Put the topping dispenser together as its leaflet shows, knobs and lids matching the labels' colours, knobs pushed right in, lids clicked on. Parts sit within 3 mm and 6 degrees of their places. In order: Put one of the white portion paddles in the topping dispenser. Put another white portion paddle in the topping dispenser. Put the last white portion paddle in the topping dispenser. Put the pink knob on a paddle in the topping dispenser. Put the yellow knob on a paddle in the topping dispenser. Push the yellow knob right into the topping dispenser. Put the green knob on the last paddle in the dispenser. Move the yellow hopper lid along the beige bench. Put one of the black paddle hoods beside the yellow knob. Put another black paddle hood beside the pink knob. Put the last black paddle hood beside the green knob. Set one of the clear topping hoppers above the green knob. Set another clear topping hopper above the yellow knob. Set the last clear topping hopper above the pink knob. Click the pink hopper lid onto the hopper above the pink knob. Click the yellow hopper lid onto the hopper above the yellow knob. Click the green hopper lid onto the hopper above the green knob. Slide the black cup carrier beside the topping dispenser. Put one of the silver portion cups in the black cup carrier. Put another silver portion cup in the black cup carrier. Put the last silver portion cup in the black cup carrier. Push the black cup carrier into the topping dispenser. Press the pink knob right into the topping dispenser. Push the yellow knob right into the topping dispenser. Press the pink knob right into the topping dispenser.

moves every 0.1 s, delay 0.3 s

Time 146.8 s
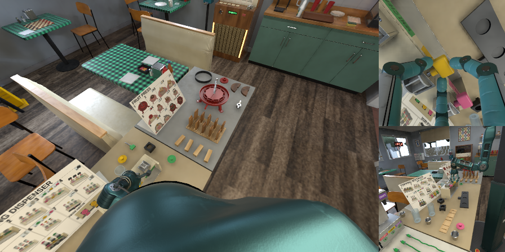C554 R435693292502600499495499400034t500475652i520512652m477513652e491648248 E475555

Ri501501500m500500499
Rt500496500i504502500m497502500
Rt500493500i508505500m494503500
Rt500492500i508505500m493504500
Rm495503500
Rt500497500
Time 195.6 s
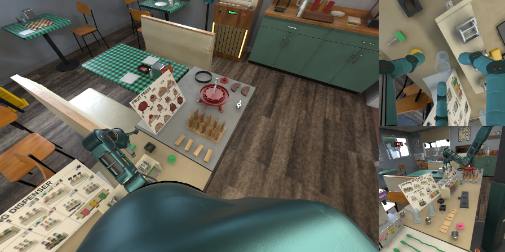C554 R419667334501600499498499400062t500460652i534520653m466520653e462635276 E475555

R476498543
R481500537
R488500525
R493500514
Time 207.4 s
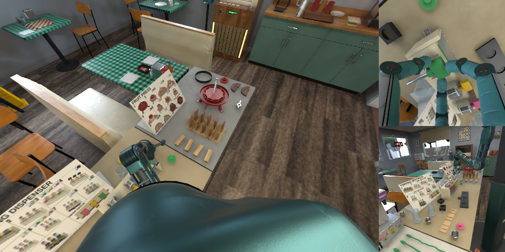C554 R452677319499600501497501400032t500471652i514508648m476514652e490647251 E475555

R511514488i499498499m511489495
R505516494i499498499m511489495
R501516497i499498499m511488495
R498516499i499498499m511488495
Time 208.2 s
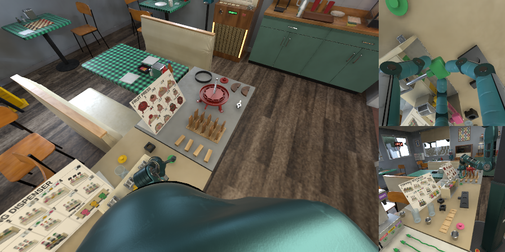C554 R461688307500600500497500400032t500471652i513508648m476514652e500647239 E475555

R499504500i500498500m510488495
R500502500i500498500m510488495
Ri500498500m510488495
Ri499498499m510488495
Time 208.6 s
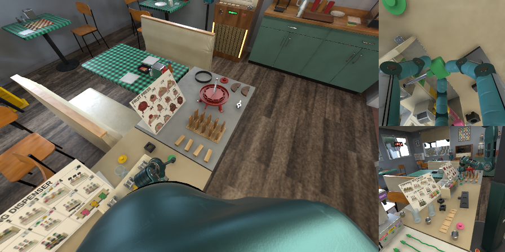C554 R461693307500600500497500400032t500471652i514508648m476514652e500647239 E475555

Ri499498499m510488495
Ri499498499m510488495
Ri500498500m510488495
R499499500i500498500m510488495
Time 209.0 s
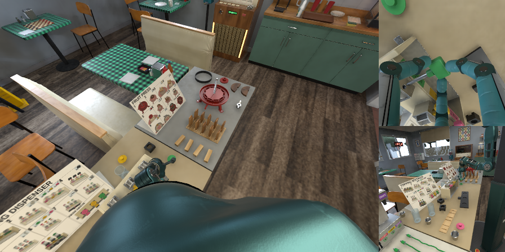C554 R461693307500600500497500400032t500471652i514508648m476514652e500647238 E475555

Ri500498500m510488495
R498499500500500499500i500498499m510488495
R498499500i500498499m510488495
R498498500499500499500i500498499m510488495
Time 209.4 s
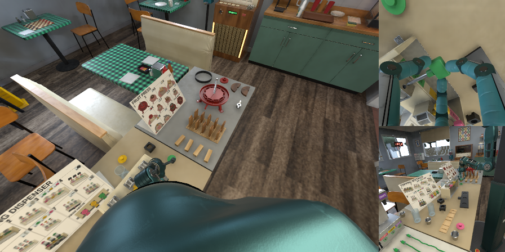C554 R460693307500600500497500400032t500471652i514508648m476514652e500647239 E475555

R498497501i500498500m510488495
Ri500498500m510488495
Ri500498500m510488495
Ri500498499m510488495
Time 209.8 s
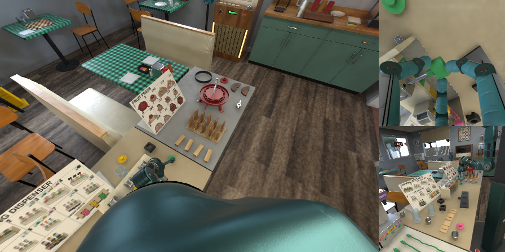C554 R460693307501600500497500400032t500471652i514508648m476514652e500647240 E475555

Ri500498499m510488495
Ri500498499m510488495
Ri500498500m510488495
Ri500498500m510487495
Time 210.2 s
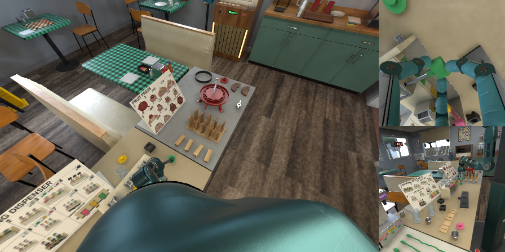C554 R459692307501600500497500400032t500471652i514508648m476514652e499647240 E475555

R500500501i500498500m510487495
R499500502i500498500m510487495
R499500502i500498500m510487495
R499501502i500498500m510487495
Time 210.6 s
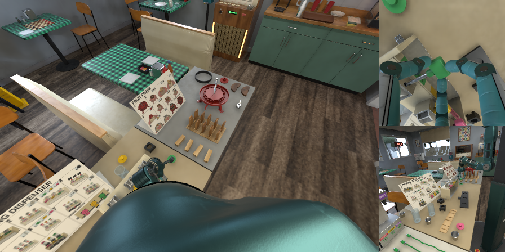C554 R459692307501600500497500400032t500471652i514508648m476514652e499647240 E475555

R497501503i500498499m510487494
R496500503i500498499m510487495
R496499503i500498499m510487495
R497499503i500498500m509488495
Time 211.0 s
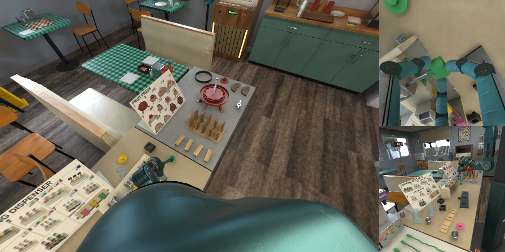C554 R459693308501600499497500400032t500471652i514508648m476514652e498647241 E475555

R498499502i500498500m510488495
R498500502i500498500m510488495
Ri500498500m510488495
Ri500498499m510488495
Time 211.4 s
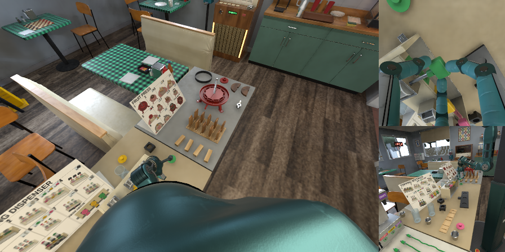C554 R457692309501600500497500400032t500471652i514508648m476514652e498647242 E475555

Ri500498499m510488495
Ri500498499m510488495
Ri500498500m510488495
R498500502i500498500m510488495
R496499503i500498500m510488495
R494499504i500498500m510488495
R493500505i500498500m510488495
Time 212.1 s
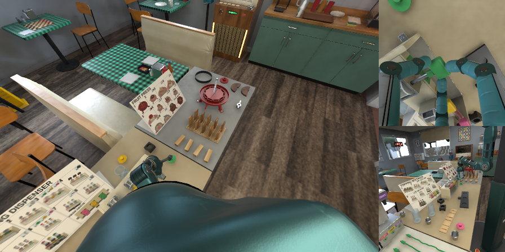C554 R457692310501600500497500400032t500471652i514508648m476514652e497647243 E475555

R493500505i500498500m510488495
R494500504t499512496i500498500m510488495
R494500504i500498499m510488495
R494500503i500498499m510488495
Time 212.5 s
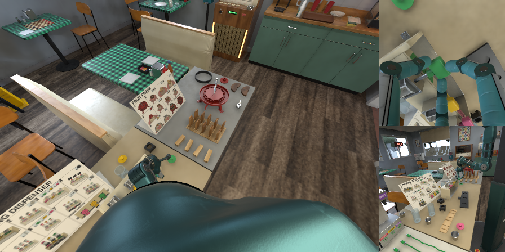C554 R455692311501600500497500400032t500471652i514508648m476514652e495648245 E475555

R495500503t499510496i501498499m510488495
R495501503i501498500m510488495
R496501502i501498500m510488495
R498500502i500498500m510488495
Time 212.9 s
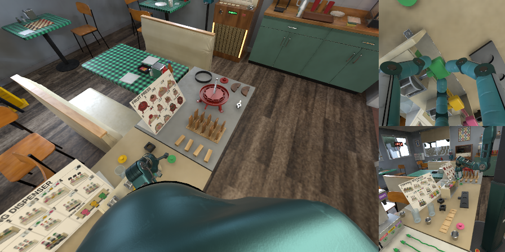C554 R452692313501600500497500400032t500472652i514508648m476514652e494648247 E475555

R499500501i497498499m511489495
Rt499511496i500500501m510488495
Rm510487494
Rm510487494
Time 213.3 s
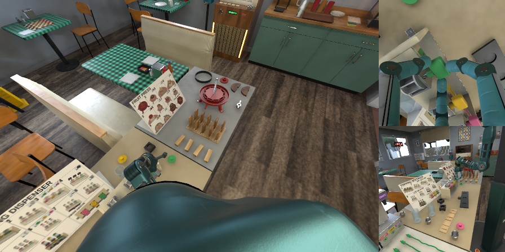C554 R450693313501600500497500400032t500471652i514508648m476514652e492648248 E475555

Ri500500499m510488494
R500499500t499510496m510488495
R499499501m510488495
R498499501500501500500m510488495
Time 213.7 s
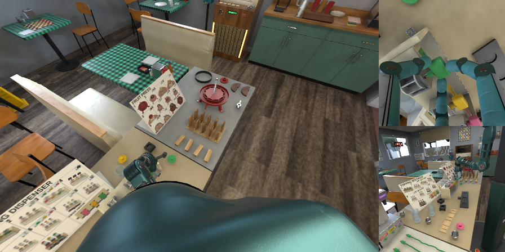C554 R450693314501600500497500400032t500471652i514508649m476514652e492648248 E475555

R498500501t499511496m510488495
R498500501i497498499m511489495
R498500502m511489495
R498500502t499510497i500500501m510488495
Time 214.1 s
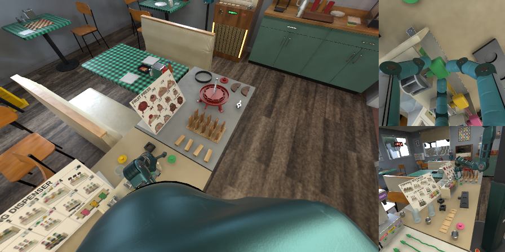C554 R450692314501600500497500400032t500471652i514508648m476514652e492648249 E475555

R498500502m510487495
R498500502t499511496m510487495
Rm510488495
R499500501i499500499m510488495
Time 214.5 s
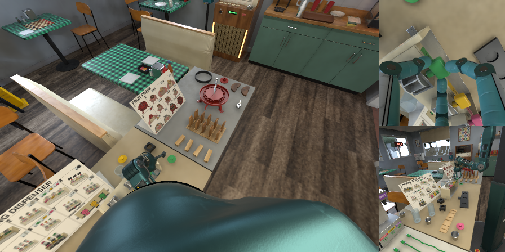C554 R449692314501600499496499400032t500471652i514508648m476514652e491647249 E475555

R499500501m510488495
Rt499510496m510488495
Rm510488495
Rm510488495
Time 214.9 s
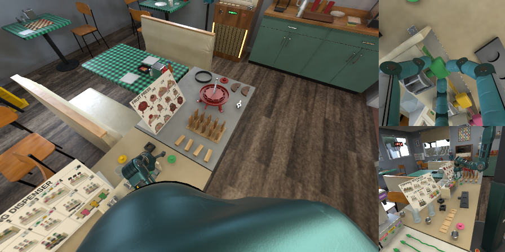C554 R448693315501600500496500400032t500471652i514508649m476514652e491647250 E475555

Rm510488495
Rm510488495
Rm510488495
Rm510488495
Rm510488495
R500500501m510488495
Rm510488495
Rm510488495
Rm510488495
R500501500m510488495
Rm510488495
Rt499510497i499499499m510488495
Rt500506498m506493497
Rt500501500i499500500m501499500
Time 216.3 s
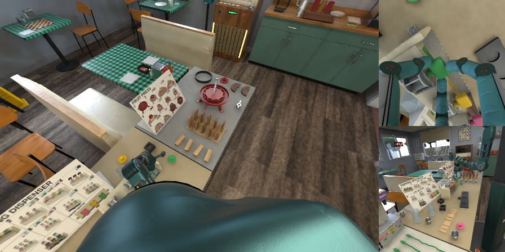C554 R448693315501600500496500400032t500471652i514508648m476514652e491647250 E475555

R500500501t500499500i501501500m499500500
Rt500499500i502501501m499501500
Rt500498500i503502501m498501500
Rt500497500m498501500
Ri502501500
Rt500499500
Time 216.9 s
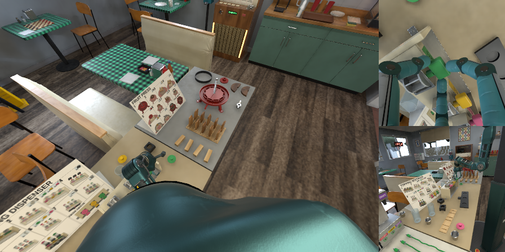C554 R448693315501600500496500400035t500470652i515508648m474515652e491647250 E475555

Rt500501500i501501500
hold
Ri506503502
Ri508505503
Rt500499500i509505503
